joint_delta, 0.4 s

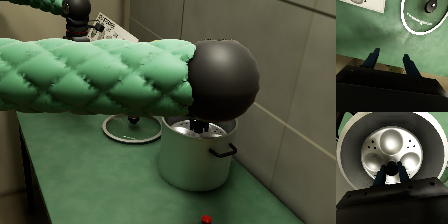R joints 101 42 -111 104 -86 74 2, 776 -177 936, 0 0 -100, -85 53 0, 31. L joints 81 62 -82 134 -94 92 -107, 552 236 982, 0 0 -100, 0 -100 0, 66. Torso joints 667. Base. Camera 190 -975 1485, 46 76 -46, 88 -48 7

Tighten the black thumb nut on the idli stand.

R504499491500502492809496 L500500500499501500500500 B500500500
